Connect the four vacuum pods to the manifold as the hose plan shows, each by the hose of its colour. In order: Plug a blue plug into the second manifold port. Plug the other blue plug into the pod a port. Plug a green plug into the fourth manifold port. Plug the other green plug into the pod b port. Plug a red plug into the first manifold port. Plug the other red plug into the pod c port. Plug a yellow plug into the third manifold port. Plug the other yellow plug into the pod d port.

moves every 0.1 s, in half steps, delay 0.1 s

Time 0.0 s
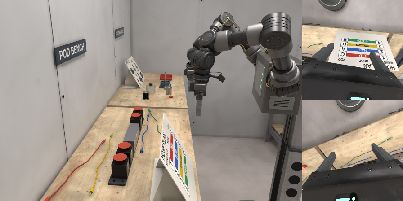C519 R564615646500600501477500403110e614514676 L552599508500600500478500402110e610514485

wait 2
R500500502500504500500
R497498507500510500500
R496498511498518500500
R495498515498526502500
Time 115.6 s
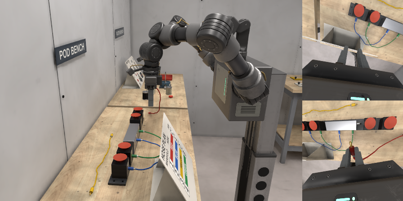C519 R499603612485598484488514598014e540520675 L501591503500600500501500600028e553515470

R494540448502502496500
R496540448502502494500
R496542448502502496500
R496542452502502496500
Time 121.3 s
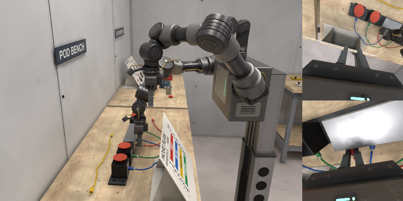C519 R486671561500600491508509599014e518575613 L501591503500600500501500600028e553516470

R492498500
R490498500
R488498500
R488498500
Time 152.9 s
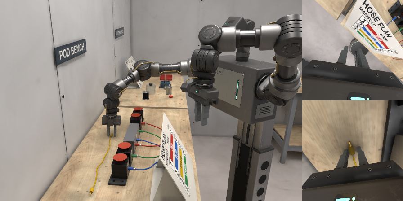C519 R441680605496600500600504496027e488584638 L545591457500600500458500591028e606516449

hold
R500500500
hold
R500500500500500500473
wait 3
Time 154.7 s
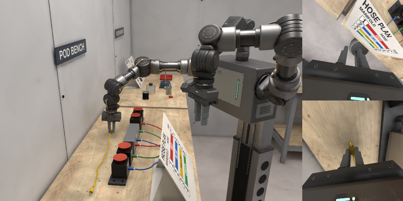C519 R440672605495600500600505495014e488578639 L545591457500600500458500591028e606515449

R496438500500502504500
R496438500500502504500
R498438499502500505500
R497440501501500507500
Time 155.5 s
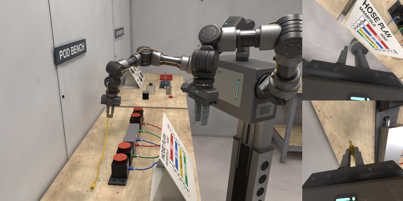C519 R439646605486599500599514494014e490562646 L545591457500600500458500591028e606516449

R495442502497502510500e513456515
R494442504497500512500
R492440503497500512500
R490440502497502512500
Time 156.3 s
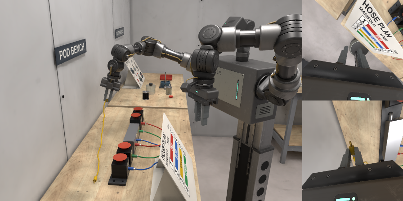C519 R435621606470595497595530491014e495548653 L545591457500600500458500591028e606516449

R492442503498502514500
R492438503495502515500
R493436501495502515500
R492436503495502515500e523462513
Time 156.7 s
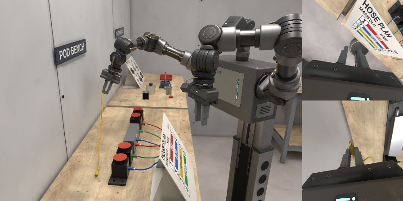C519 R433609606460591495591540489014e498543657 L545591457500600500458500591028e606515449

R491438500497500516500
R494438499497500516500
R496438500498500514500e517474510
R494438499498500514500
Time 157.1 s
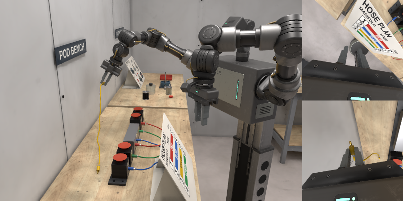C519 R432595606449586492586550487014e503536660 L545591457500600500458500591028e606516449

R494440499498500514500
R496442500498500514500
R498442499498498514500
R500438500499496515500
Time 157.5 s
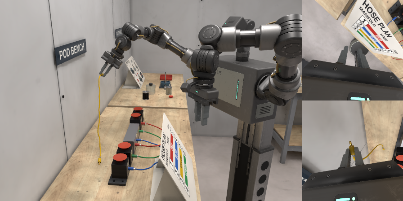C519 R431583606441580491580558486014e506532662 L545591457500600500458500591028e606516449

R500436500499496517500e522476510
R500436500499496517500
R500436500501494516500
R501438503501494516500
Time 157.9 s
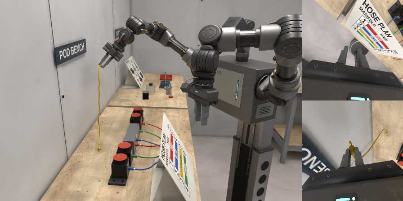C519 R430570606432572488573567487014e510527664 L545591457500600500458500591028e606516449

R501438503501494516500
R503438504502494514500
R505438504503494512500
R505438503501494512500
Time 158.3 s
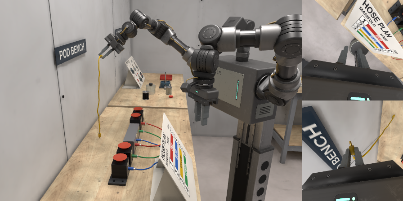C519 R431558607426565486567574491014e513524666 L545591457500600500458500591028e606516449

R506438501501494512500
R509440500504492511500e521478503
R509442500505492509500
R513442500503494508500
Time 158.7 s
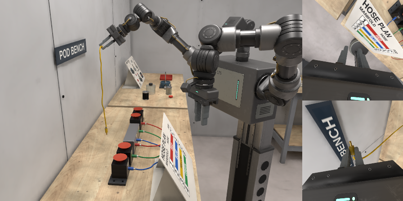C519 R432544607421558483560580496014e517520667 L545591457500600500458500591028e606516449

R515442501503494508500
R517442501505492509500
R518444500505492507500
R516450499505494504500
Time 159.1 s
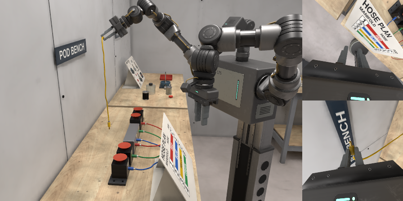C519 R435531607418554480555584502014e521517668 L545591457500600500458500591028e606516449

R513460500503496504500
R512468499503496504500
R509476500e514486498
R504488502502498501500
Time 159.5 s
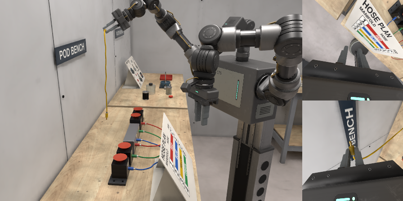C519 R438522607417552479552585506014e524513667 L545591457500600500458500591028e606516449

R502496501
hold
hold
hold
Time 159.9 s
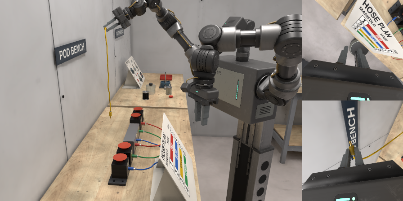C519 R439521607417552478552585508014e525512666 L545591457500600500458500591028e606516449

hold
hold
hold
hold
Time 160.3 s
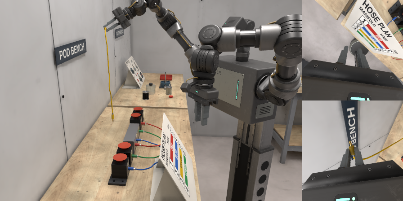C519 R439521607417552478552585508014e525512666 L545591457500600500458500591028e606516449

hold
hold
hold
hold
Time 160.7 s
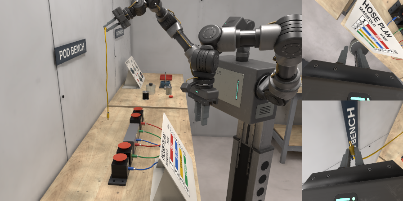C519 R439521607417552478552585508014e525512666 L545591457500600500458500591028e606516449

hold
hold
hold
hold
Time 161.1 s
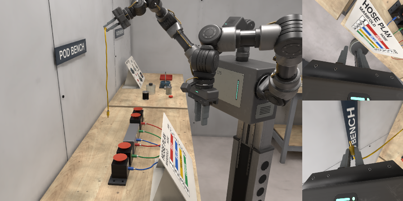C519 R439521607417552478552585508014e525512666 L545591457500600500458500591028e606516449

hold
hold
hold
hold
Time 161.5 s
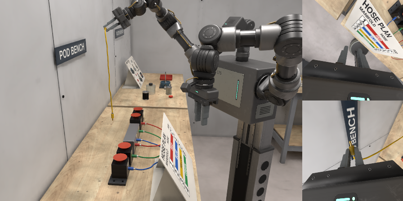C519 R439521607417552478552585508014e525512666 L545591457500600500458500591028e606516449

hold
hold
hold
hold
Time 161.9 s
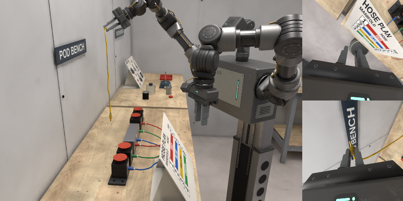C519 R439521607417552478552585508014e525512666 L545591457500600500458500591028e606516449

hold
hold
hold
hold
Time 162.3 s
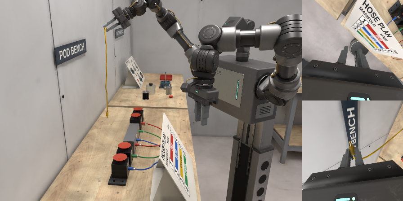C519 R439521607417552478552585508014e525512666 L545591457500600500458500591028e606516449

hold
hold
hold
hold
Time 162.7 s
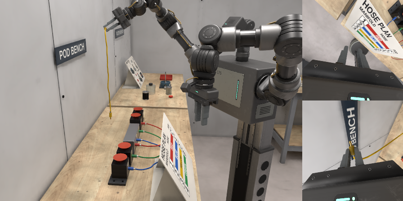C519 R439521607417552478552585508014e525512666 L545591457500600500458500591028e606516449

hold
hold
hold
hold
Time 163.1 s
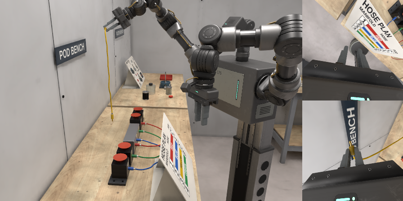C519 R439521607417552478552585508014e525512666 L545591457500600500458500591028e606516449

hold
hold
hold
hold
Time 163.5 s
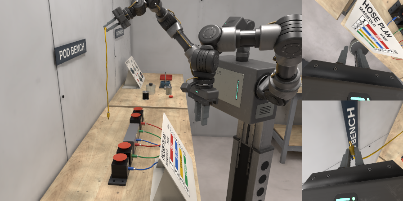C519 R439521607417552478552585508014e525512666 L545591457500600500458500591028e606516449

hold
hold
hold
hold
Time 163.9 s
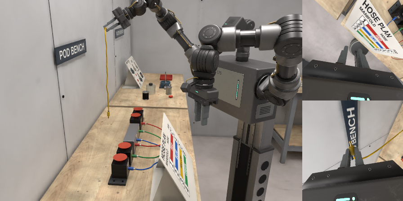C519 R439521607417552478552585508014e525512666 L545591457500600500458500591028e606516449

hold
hold
hold
hold
